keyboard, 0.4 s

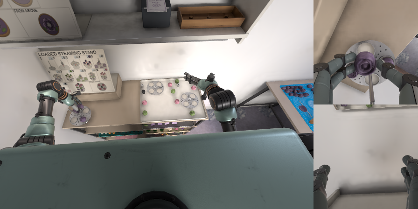R 237 459 404, -7 42 90, -100 0 -7, 126, tips 0 -75 146, 12 74 147, -12 74 147. L -556 686 315, 0 100 0, 55 0 -83, 34, tips 0 26 146, 12 -25 146, -12 -25 146. Base. Camera 1658, 0 90 44, 100 0 0

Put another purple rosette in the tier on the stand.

L> f23 s1 x15
